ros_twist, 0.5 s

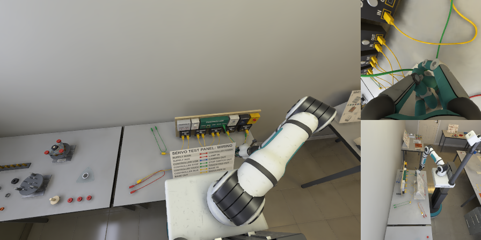R 397 -299 890, 46 19 -87, -87 27 -41, 18, tips 0 32 87, 5 -5 142, -5 -10 125, -6 3 142, 18 6 102. Base. Camera 15 173 1875, 59 -9 -80, -14 -99 0

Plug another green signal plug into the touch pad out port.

twist: {linear: {x: -0.021, y: -0.009, z: 0.075}, angular: {x: -0.02, y: -0.01, z: 0.05}}
gripper: {position: 0.021}
thumb: {thumb_x: 0.000, thumb_y: 0.000, thumb_z: 0.000}
index: {index_x: 0.000, index_y: 0.000, index_z: 0.000}
middle: {middle_x: 0.000, middle_y: 0.000, middle_z: 0.000}
ring: {ring_x: 0.000, ring_y: 0.000, ring_z: 0.000}
little: {little_x: 0.000, little_y: 0.000, little_z: 0.000}
cmd_vel: {linear: {x: 0.000, y: 0.000}, angular: {z: 0.000}}
